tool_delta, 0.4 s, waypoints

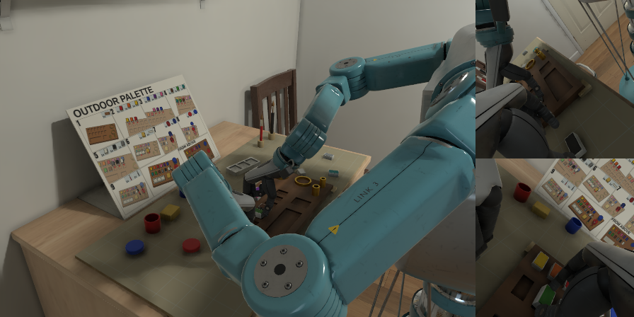R 53 511 733, 0 99 -12, -82 7 57, 14, tips 16 27 124, 15 66 125, 6 45 63. L 4 497 605, 0 100 0, -56 0 -83, 24, tips 15 -20 124, 15 -74 125, 6 -44 74. Base. Camera 554, 0 45 89, 100 0 0

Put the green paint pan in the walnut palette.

R501499505492489500486t501518495i503483495m500500500 L500500500500500500499t500500500i500501500m500500500 B500500500
